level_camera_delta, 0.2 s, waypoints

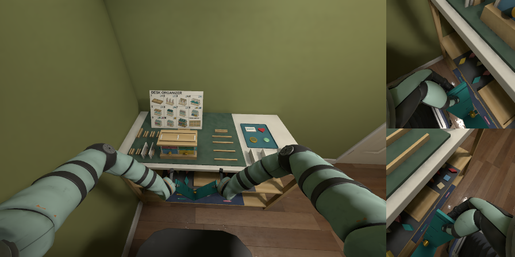R 122 751 308, -60 71 37, 77 64 2, 1, tips 13 32 104, 18 46 105, 3 46 105. L -92 751 315, 61 70 37, 77 -63 -8, 1, tips 12 -32 104, 17 -46 105, 3 -46 104. Base. Camera 1544, 0 68 73, 100 0 0

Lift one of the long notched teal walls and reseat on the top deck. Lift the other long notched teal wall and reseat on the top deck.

R499488499500500500499t501516493i499492497m500495498 L500488499501501500499t501485494i500509497m501505498 B500500500
